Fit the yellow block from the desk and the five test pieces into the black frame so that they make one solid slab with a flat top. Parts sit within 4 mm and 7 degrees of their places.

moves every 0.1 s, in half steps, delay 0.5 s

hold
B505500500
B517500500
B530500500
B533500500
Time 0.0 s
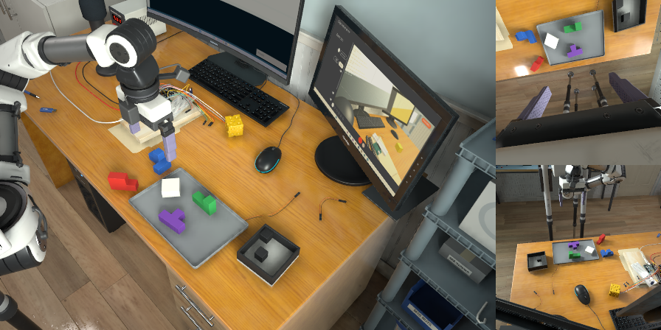C547 R452648404500600500573500432110e372622431

B523500500
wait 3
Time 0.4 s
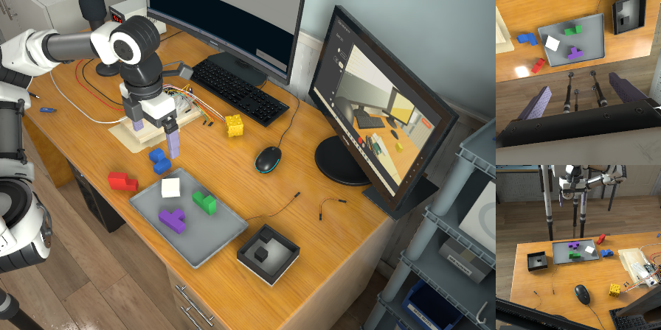C547 R456647408500600500573500432110e377622436

hold
hold
hold
R503508501500500500460
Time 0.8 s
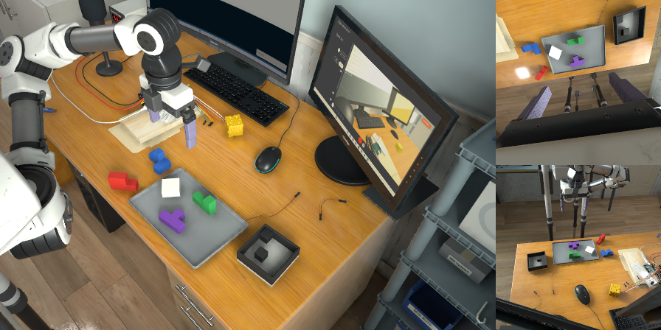C547 R461647413500600500573500432110e381622440

R505518502500500500460
R509532505500500500460
R512544508
R517558508500502500500
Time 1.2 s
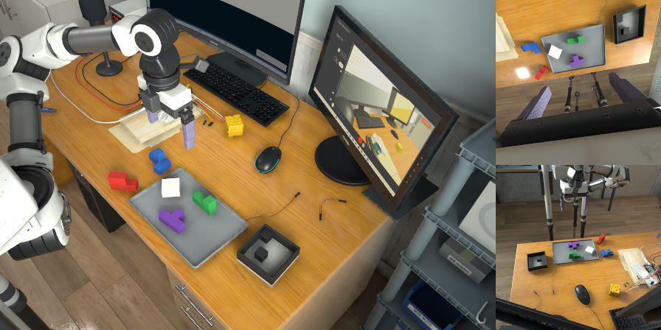C547 R461648413500600500573500432110e381622440

R521572508500502500460
R522578510500502500460e507528515
R522580510
R522580510
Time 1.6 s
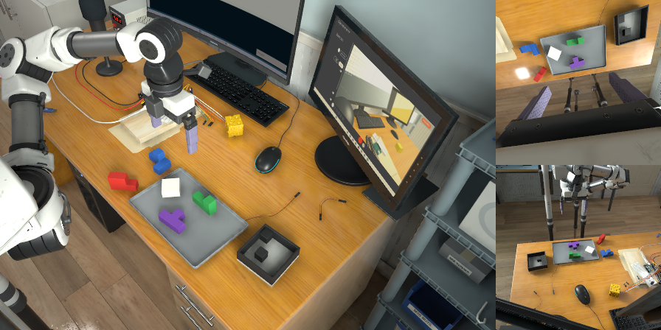C547 R462654414500600500573500432100e382625442

R523582512
R523580512499502498500
R520580511
R520578511502502499500
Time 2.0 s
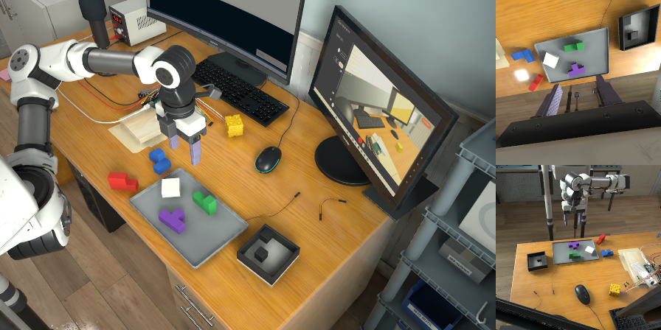C547 R466669416499600500572500431058e384629444

R520572511502502499500
R518562510
R514550507
R511534504
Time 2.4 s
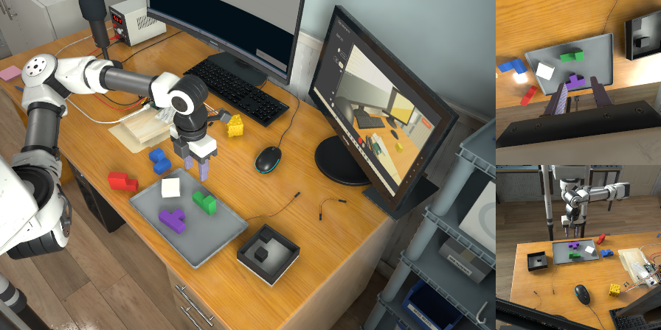C547 R472689418500600499571500430045e387640449

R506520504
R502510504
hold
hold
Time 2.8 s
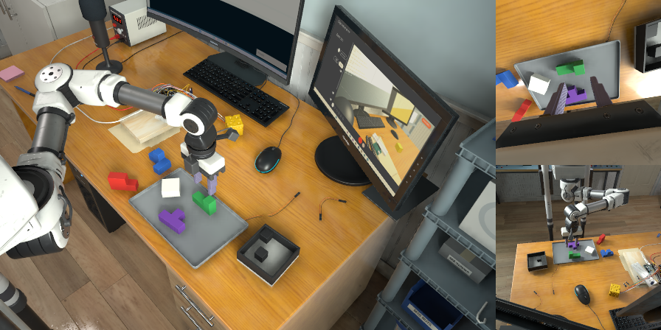C547 R476703420500600500571500429045e391646451

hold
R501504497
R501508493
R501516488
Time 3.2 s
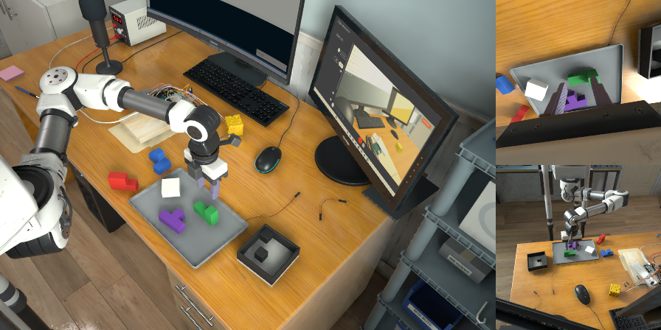C547 R477706421500600500571500429045e391648451

R502522486
R504532485
R503538488
R501536493
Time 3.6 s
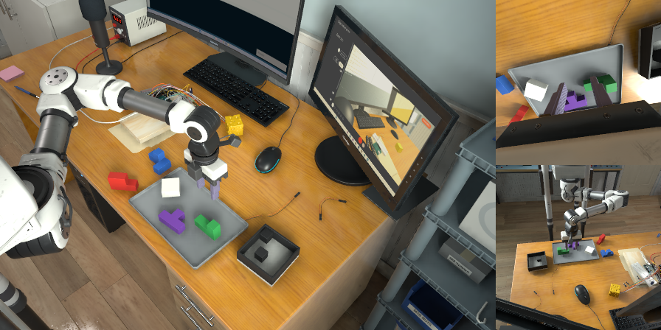C547 R477707420500600500571500429045e392648451

R500528496
R499520498
R500514500
hold
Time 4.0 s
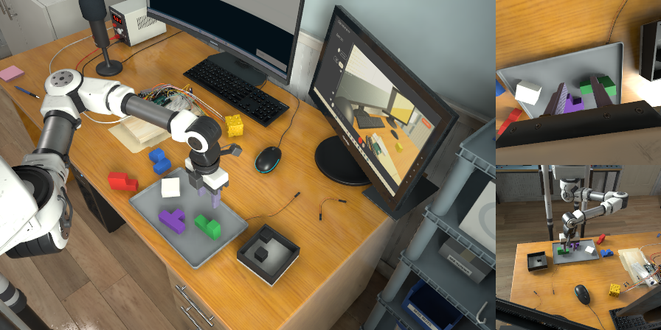C547 R477713417500600500571500429045e394651452

R500502500
R500500500500502500467
hold
R500500500500500500500
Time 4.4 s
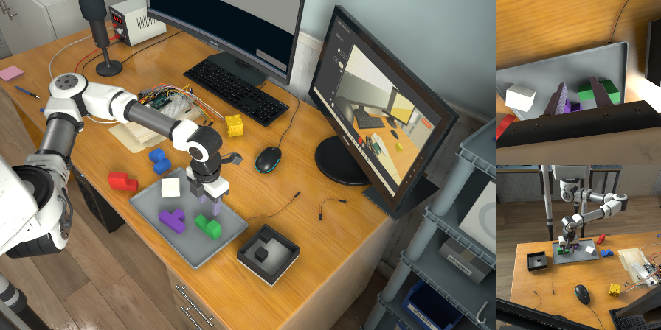C547 R477718417500600500571500429045e395653452

hold
hold
hold
hold
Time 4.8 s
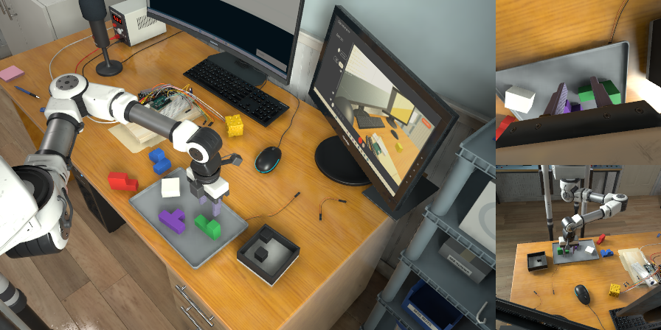C547 R477718417500600500570500429045e395653452

hold
R500494500500500500533
R500486500
R500476500
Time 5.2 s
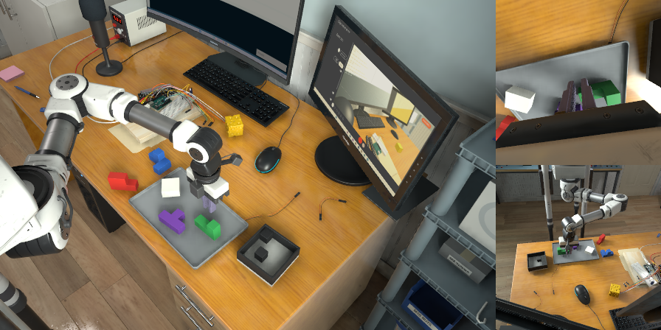C547 R477718417500600500570500429012e395653452

R501468497
R503468483500498500500
R508472464500496500500
R509484452500496500500
R511494447500496500500
R512500453
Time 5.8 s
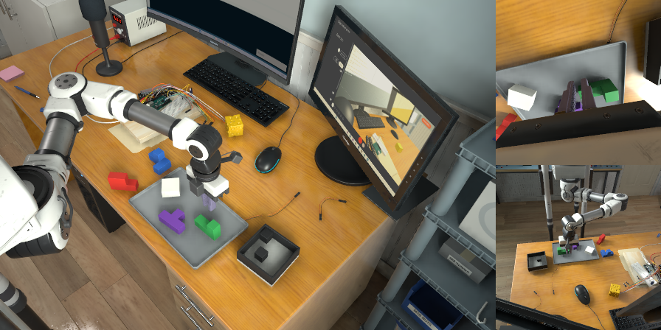C547 R477715417500600500570500429024e394651452

R509500461500498500500
R505500473
R503500483498498501500
R502500490
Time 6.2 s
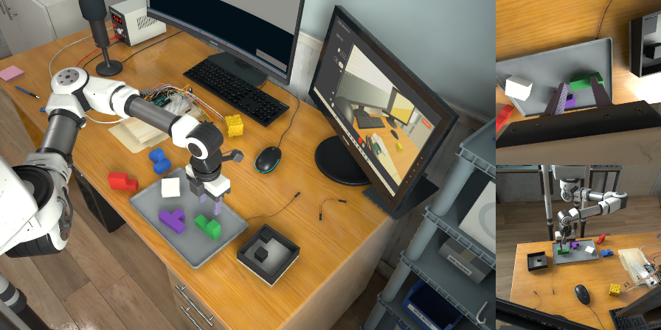C547 R479710409500600500572500431045e401648451

hold
R500500500
hold
hold
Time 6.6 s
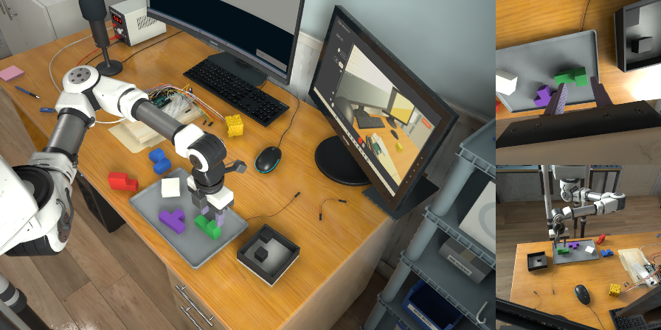C547 R481710401500600501573500432045e405647451

R500506500
R500510500
R500518500
R500524500
R500526500
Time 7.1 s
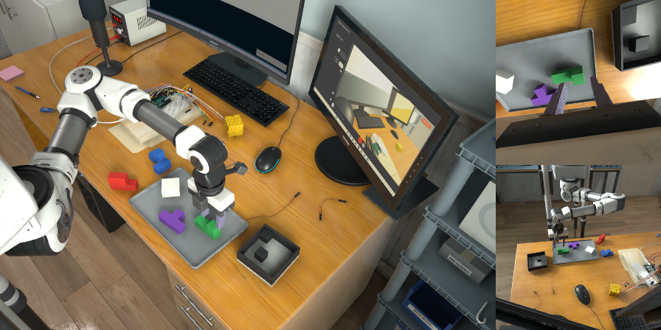C547 R481710400500600500574500432045e406647451

R500524500
R500518500
R500512500
hold
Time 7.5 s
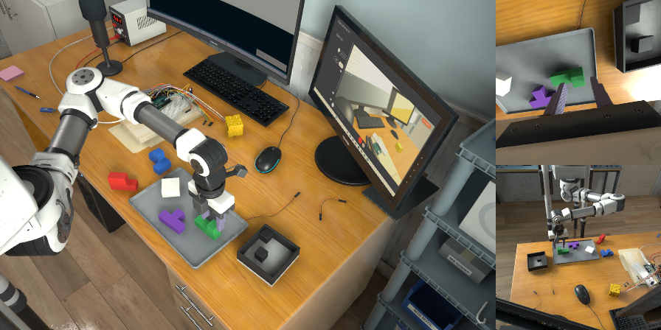C547 R481714400499600500574500432045e407649451

hold
R500500500500500500467
hold
hold
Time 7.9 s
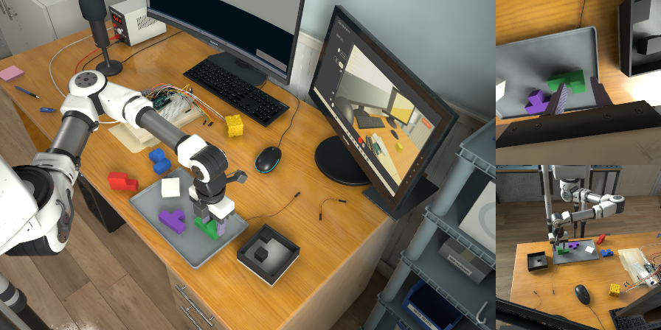C547 R481718400500600500574500432045e407651452

hold
hold
hold
hold
hold
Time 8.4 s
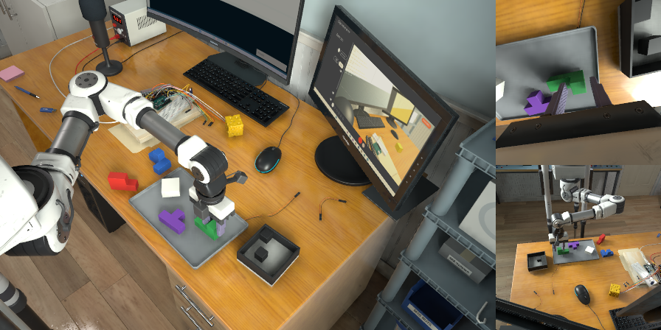C547 R481718400500600500574500432029e407651452

R498492501
R498482501
R500470500
R502460499
R504450494
R512448488
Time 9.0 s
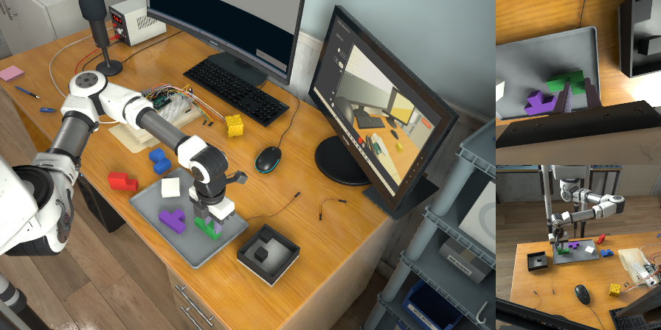C547 R481718400500600500574500432024e407650452

R532462474500498500500
R550480460
R557492452
R559498451
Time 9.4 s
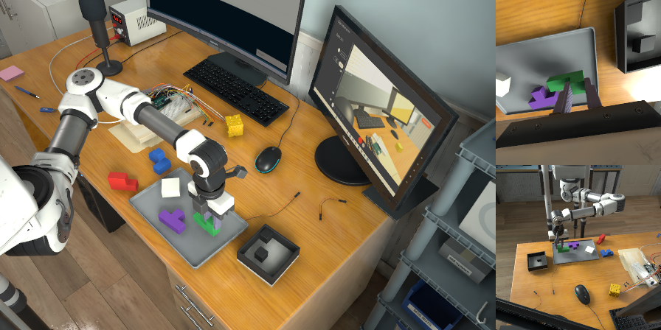C547 R481712400500600500574500432024e406648451

R559502451500498500500
R559502451
R561502450501498497500
R559502451
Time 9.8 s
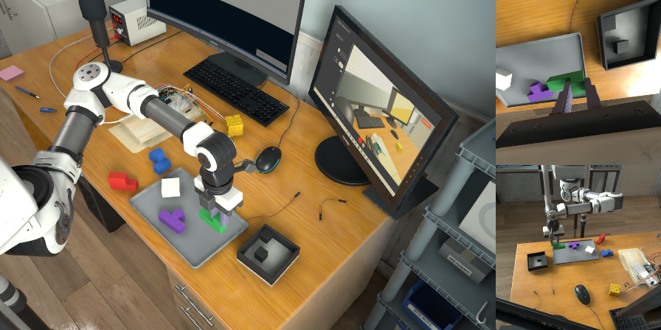C547 R487703395500600500574500433024e415643449

R555502453
R551504457
R541506466
R530510473500498500500
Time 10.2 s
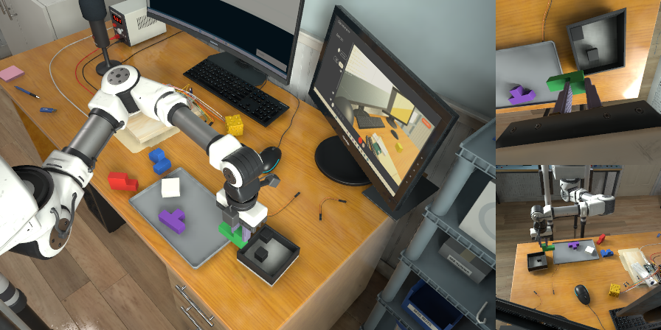C547 R502703383499600500575501434024e437642442

R516514486
R503514497
R499508503
hold
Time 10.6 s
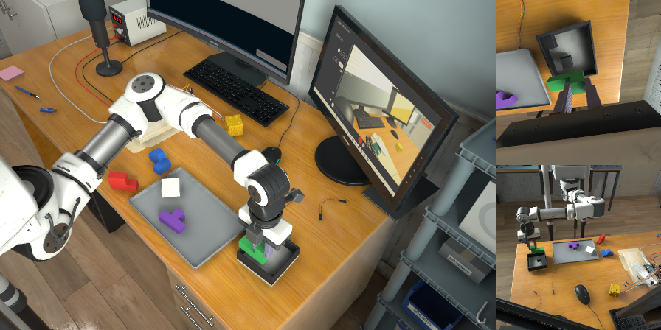C547 R512704374500600501575501434024e447642436

R500500500
hold
hold
hold
